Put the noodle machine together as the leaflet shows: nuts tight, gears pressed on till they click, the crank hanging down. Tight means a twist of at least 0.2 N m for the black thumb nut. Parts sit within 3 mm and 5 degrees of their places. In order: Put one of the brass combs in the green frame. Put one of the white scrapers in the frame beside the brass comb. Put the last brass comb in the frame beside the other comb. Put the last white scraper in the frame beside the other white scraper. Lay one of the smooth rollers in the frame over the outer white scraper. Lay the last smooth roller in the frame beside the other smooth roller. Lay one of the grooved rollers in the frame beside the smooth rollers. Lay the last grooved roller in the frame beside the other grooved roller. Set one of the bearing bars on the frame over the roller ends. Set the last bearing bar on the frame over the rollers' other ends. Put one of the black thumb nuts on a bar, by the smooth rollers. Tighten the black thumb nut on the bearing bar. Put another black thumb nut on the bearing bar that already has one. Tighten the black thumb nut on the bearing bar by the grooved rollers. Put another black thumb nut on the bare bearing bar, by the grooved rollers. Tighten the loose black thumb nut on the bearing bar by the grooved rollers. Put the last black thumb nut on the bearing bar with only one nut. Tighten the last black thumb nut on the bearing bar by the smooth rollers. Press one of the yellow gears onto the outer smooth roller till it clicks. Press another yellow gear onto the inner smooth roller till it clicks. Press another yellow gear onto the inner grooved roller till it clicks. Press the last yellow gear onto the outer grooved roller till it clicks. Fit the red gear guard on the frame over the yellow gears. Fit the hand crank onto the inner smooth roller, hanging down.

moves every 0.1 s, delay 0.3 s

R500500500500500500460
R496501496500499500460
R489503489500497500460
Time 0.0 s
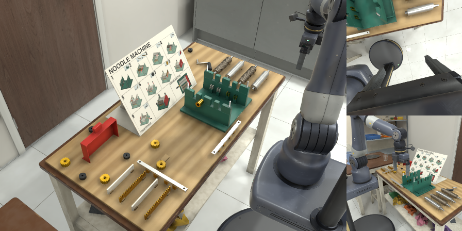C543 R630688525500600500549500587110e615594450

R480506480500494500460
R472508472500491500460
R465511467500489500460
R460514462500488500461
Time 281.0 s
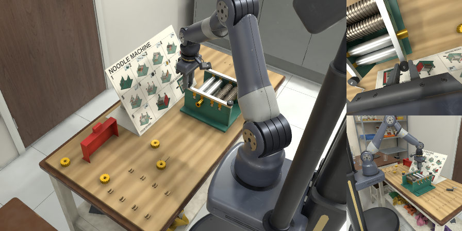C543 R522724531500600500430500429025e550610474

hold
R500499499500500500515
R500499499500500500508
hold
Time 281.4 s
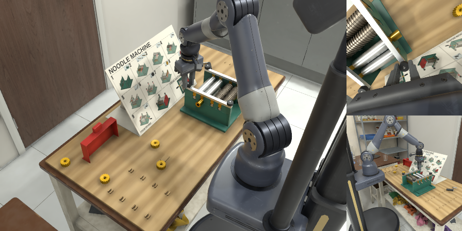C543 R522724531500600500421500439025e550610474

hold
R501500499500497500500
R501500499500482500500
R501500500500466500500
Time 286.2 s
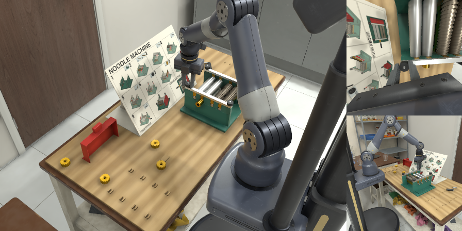C543 R522724531500600500583500445025e550610474

R500499499500535500500
R501499499500531500500
R502500499500527500500
R502500499500522500500
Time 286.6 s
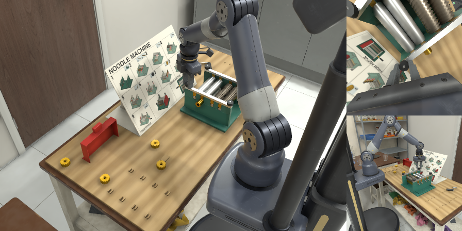C543 R522724531500600500541500409026e550610474

R501500499500518500500
R501500499500514500500
R501500499500509500500
hold
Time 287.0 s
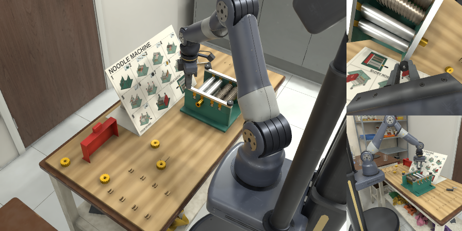C543 R522724531500600500509500400024e550610474

hold
R501500499500501500514
R501500499500501500512
hold
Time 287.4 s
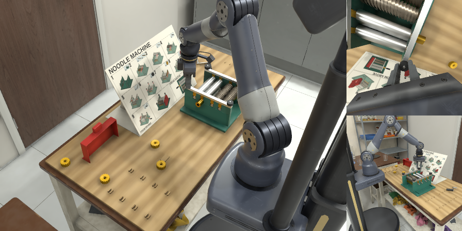C543 R522724531500600500502500400023e550610474

hold
R500498500
R500490500
R500483499
R496482497500497500500
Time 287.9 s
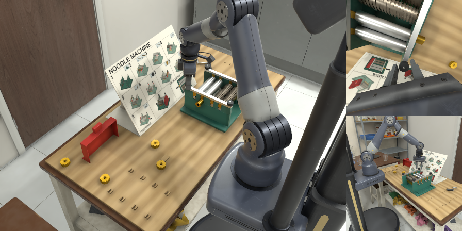C543 R522724531500600500501500400035e550610474

R490486493500492500500
R481493486500485500500
R472499479500478500517
R463501473500471500500
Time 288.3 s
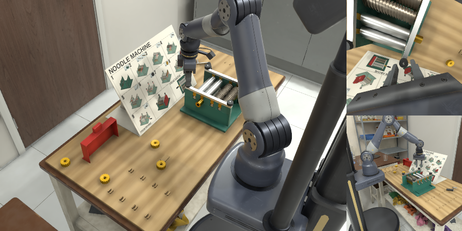C543 R520718530500600500506500400035e551607470

R456502468500465500500
R453501467500463500500
R453500467499463500500
R454501468499463501500
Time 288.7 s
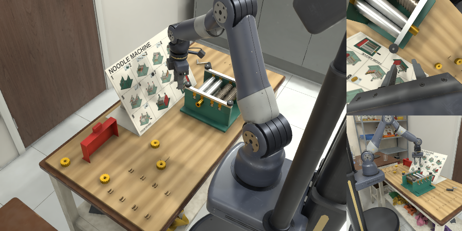C543 R507718521500600500540500408051e544607465

R453502469500463501500
R451502468500463500500
R452502467500463500500
R453502466499463501500
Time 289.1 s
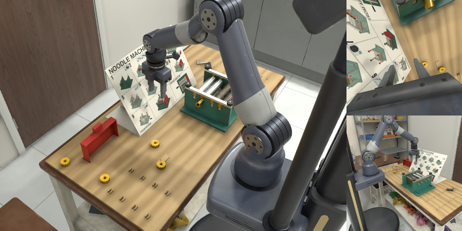C543 R486718507500600500583500445052e534609460

R452501466499463501500
R452501466500463501500
R454502467500463500500
R455502468499463500500
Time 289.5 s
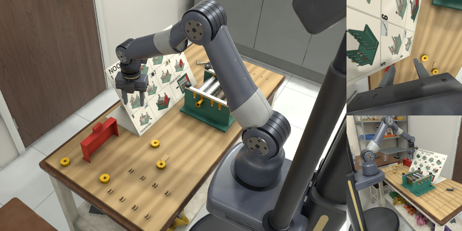C543 R465719493500600500600500498052e522614455

R454502468499463501500
R452502467500463501500
R453502467500463501500
R453502465500462500500
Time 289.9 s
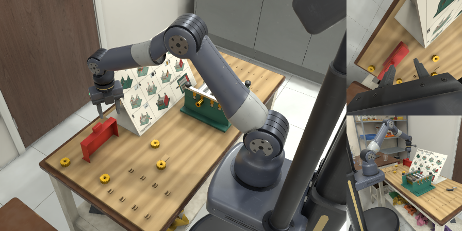C543 R444720478501600500585499552052e510622449

R455502466500463500500
R458511469499467501500
R464521475499471501500
R474532483500479501500
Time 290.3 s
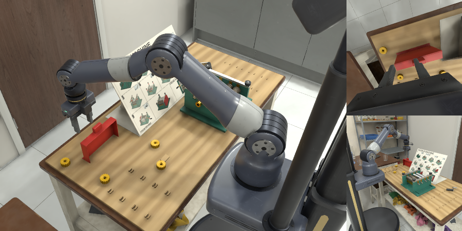C543 R422722464501600500544499590052e498637442

R484537490500487501500
R493534495500494501500
R498527498
R500519500
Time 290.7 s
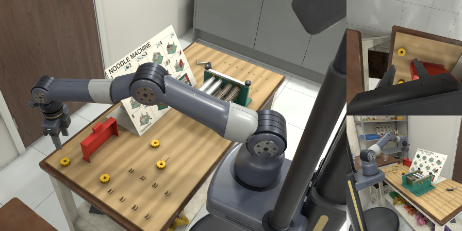C543 R408732454501600500507500600052e489657439

R501512501500500500500
R502505501
R502501501
hold
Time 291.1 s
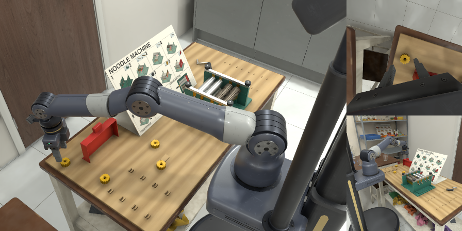C543 R407744453500600500503500600052e487662439

hold
hold
hold
hold
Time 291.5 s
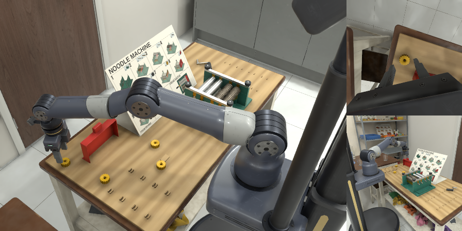C543 R407744453500600500503500600052e487662439

R502498501
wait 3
R502506500
R503514500
R502519500
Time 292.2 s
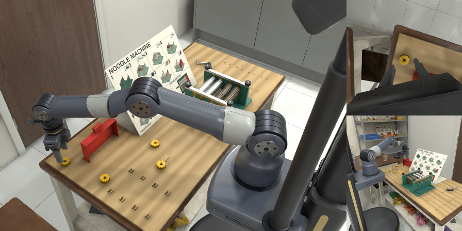C543 R407744453500600500503500600052e487662439

R501519501
R501517500
R502512500
R502505500
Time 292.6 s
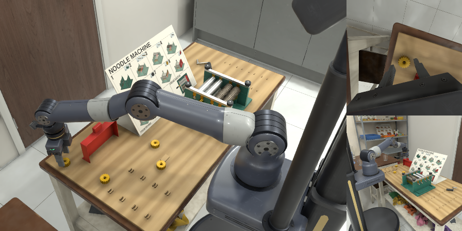C543 R407752453501600500503500600052e486666439

hold
hold
R501499500500500501460
R501499500500500501460
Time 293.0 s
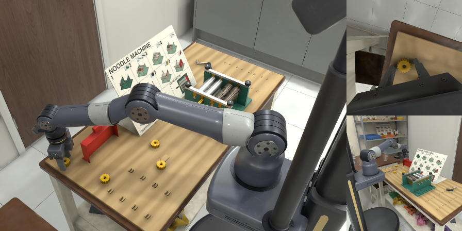C543 R408755453500600500503500600052e486668439

R501499500500500500460
R501499500500500500460
hold
hold
R501498501
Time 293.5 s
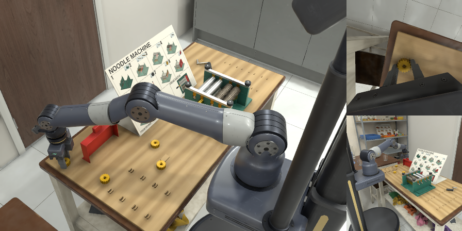C543 R408755453500600500503500600034e486667439

R501493501
R501488501
R501486500
R501487500
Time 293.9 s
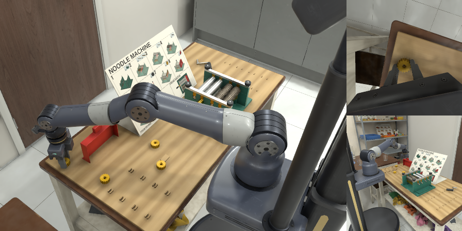C543 R408754453500600500503500600034e486666439

R501492500
hold
hold
R501489500498501501500
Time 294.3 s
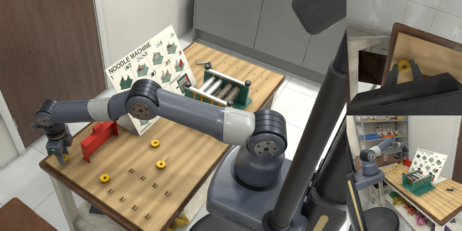C543 R408750453500600500503500600034e487664439

R501478500495503503500
R502465501492505505500
R507457503488507507500
R515454509484509509500
R524455517482511509500
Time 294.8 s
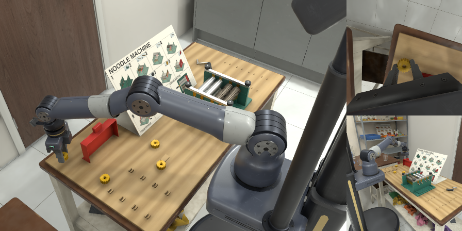C543 R408744453497600495506505600034e489656441

R532464522481511509500
R537474525481510508500
R540480528481509507500
R541482528481508507500
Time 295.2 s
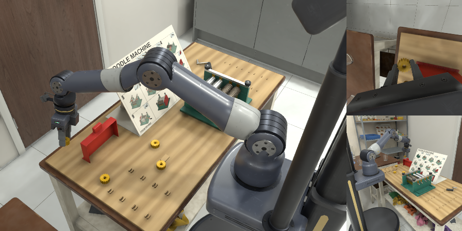C543 R415725458481595474518529594034e502634450

R543482529480508506500
R543481529480508505500
R543480529479508505500
R543479529479507505500
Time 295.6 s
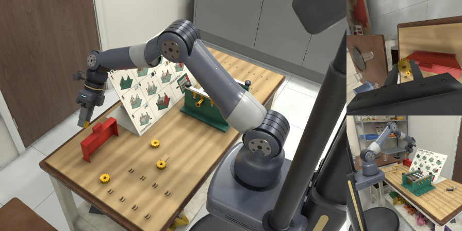C543 R432716470466581452525557578034e516624462

R538480527481505504500
R533483524483504503500
R527488519486503502500
R520491513490503502500
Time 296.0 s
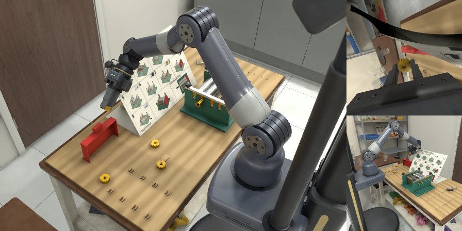C543 R451708483453560435528579554034e527622474

R511495506494501501500
hold
hold
hold
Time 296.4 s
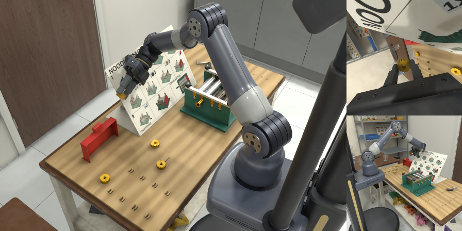C543 R461703490448546428527589537034e532624480

hold
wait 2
R500500498
hold
hold
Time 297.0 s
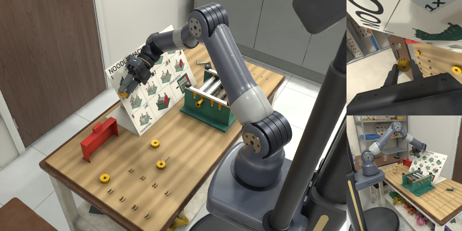C543 R461703490449545427527589536034e532624480

hold
B500498500
B499491500
B498480500
B496469500
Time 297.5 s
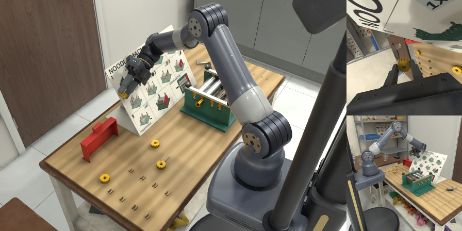C543 R461703490449545427527589536034e532624480

B495460500
B495452500
B494445500
B493440500
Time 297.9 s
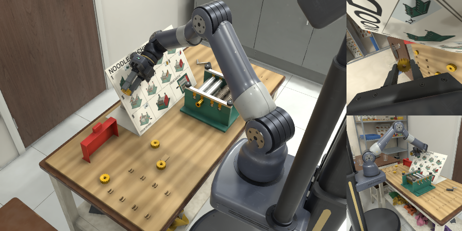C543 R467703498449545427527589536034e539624490

B493437500
B493433500
B492432500
B492434500
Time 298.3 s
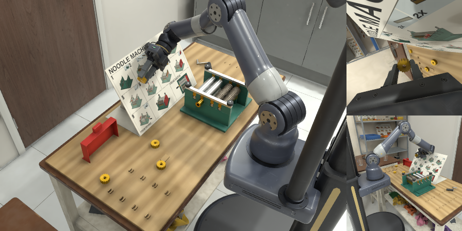C543 R481703518449545427527589536034e554624511

B493438500
B494442500
B494448500
B495455500
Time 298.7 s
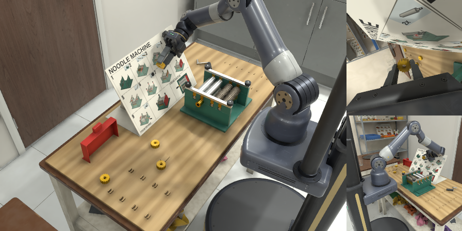C543 R500703544449545427527589536034e571624534

B496465500
B497474500
B498485500
hold
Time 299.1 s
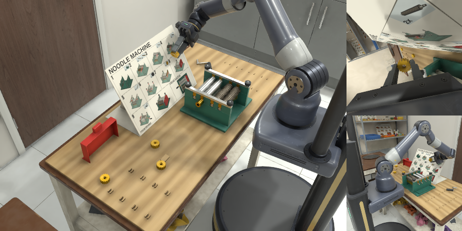C543 R511703560449545427527589536034e582624551

hold
hold
hold
R509503502499500500500
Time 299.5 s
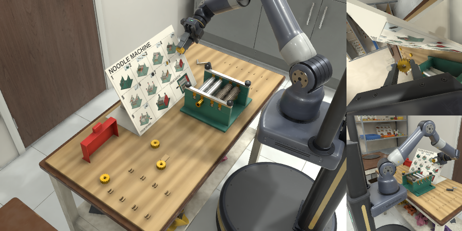C543 R514703564449545427527589536034e585624554

R518508505497501501500
R528514509494501501500
R536519512493501501500
R541523515492502501500
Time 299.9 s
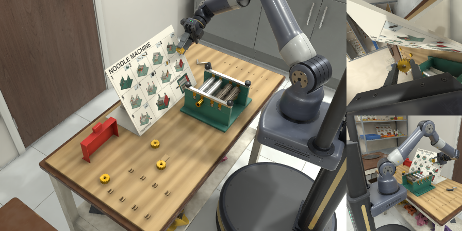C543 R516704564449544427527590535034e586625555

R545525517490502501500
R547527518490501501500
R547526517490501502500
R546525515491501501500
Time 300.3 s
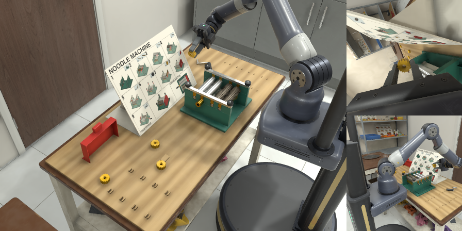C543 R532713570446534423526594524034e593633566

R543524514491501501500
R539523512491500501500
R533520508492500501500
R523518498491500501500
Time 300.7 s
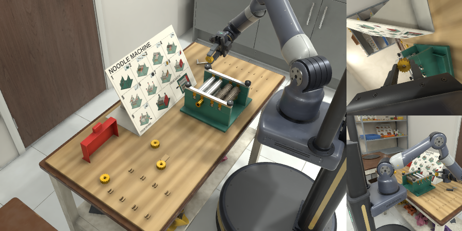C543 R552725577443522420524597509034e603646577

R512514487491500501500
R499509478492500501500
R491504474493500501500
R488501476495500500500
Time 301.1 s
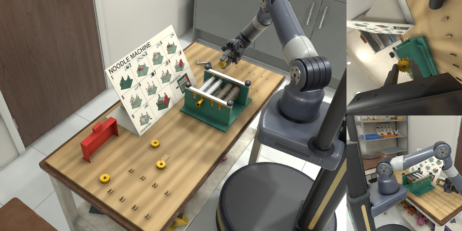C543 R565733579443509419522597495034e608657583

R489500481497500500500
R492499488
R495499492499500500500
hold
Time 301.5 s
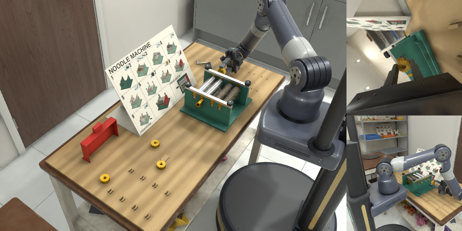C543 R561735569443501418521597486034e604658582

R500499498
hold
hold
R499499497
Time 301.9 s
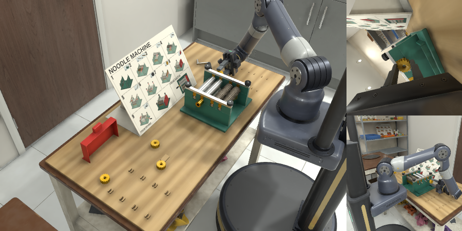C543 R559735566442500418521597485034e602658582

R497498495
R496498494
R496499494
R498499494
R499499495
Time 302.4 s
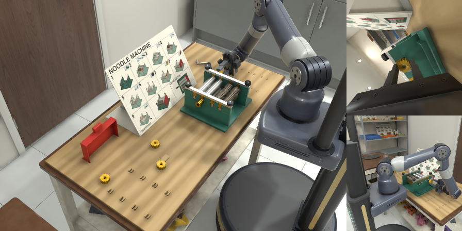C543 R558735565442500418521597485034e601657581

hold
R499501499
R499500500
R498499499
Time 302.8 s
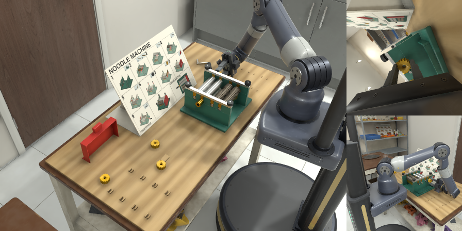C543 R557735563442500418521597485034e601656581

R499498499
R501498499
R501498498
R500499497
